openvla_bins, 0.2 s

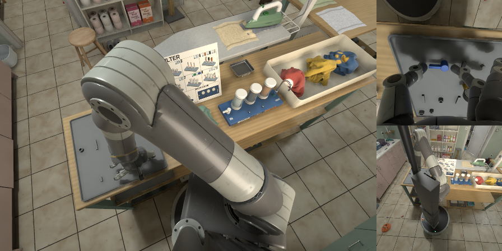R -233 176 860, -5 34 94, -91 36 -18, 57, tips 0 -41 176, 30 123 158, 0 39 178, -30 125 156. Base. Head 12 64. Camera 890, 0 -44 -90

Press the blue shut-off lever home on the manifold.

128 130 132 129 128 128 80 128 130 128 128 128 128 128 126 128 128 128 128 128 128 128 128 128
